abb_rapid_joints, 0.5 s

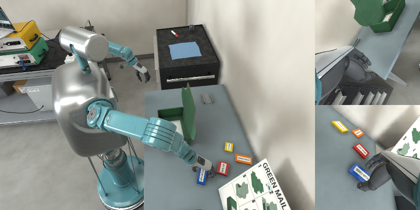R joints -49 127 -1 114 25 -43 138, 417 -469 28, 0 0 -100, 77 -64 0, 59, tips 15 10 124, 21 84 125, 4 84 125. L joints 73 84 -85 132 73 -42 7, 375 264 117, 0 0 -100, -71 70 0, 23, tips 15 -28 124, 21 -66 125, 4 -66 125. Torso joints 341. Base. Camera 113 -855 988, 21 68 -70, 92 -38 -9
T_ROB_R: MoveAbsJ [-48.7,127.2,-1.0,114.4,25.4,-42.5,138.4], vmax, fine, tool0;
T_ROB_R: g_MoveTo 59.2;
T_ROB_R: Set_thumb [14.8,9.7,124.3];
T_ROB_R: Set_index [21.0,83.9,125.0];
T_ROB_R: Set_middle [4.0,84.0,125.0];
T_ROB_L: MoveAbsJ [73.5,83.9,-84.6,132.2,72.7,-42.4,6.9], vmax, fine, tool0;
T_ROB_L: g_MoveTo 23.5;
T_ROB_L: Set_thumb [15.3,-27.5,124.1];
T_ROB_L: Set_index [21.1,-66.1,125.2];
T_ROB_L: Set_middle [3.7,-65.9,125.5];
Set_torso [341.1];
Set_base [0.0,0.0,0.0];

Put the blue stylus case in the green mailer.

T_ROB_R: MoveAbsJ [-51.9,127.2,0.6,113.2,23.4,-42.9,140.4], vmax, fine, tool0;
T_ROB_R: Set_thumb [14.9,9.5,124.3];
T_ROB_R: Set_index [21.0,84.0,125.0];
T_ROB_R: Set_middle [4.0,84.2,125.0];
T_ROB_L: MoveAbsJ [73.6,83.9,-84.4,132.4,72.9,-42.6,7.0], vmax, fine, tool0;
T_ROB_L: g_MoveTo 23.6;
T_ROB_L: Set_thumb [15.5,-27.5,124.2];
T_ROB_L: Set_index [21.1,-66.2,125.9];
T_ROB_L: Set_middle [3.7,-65.6,125.5];
Set_torso [339.9];
Set_base [-0.1,0.1,0.0];
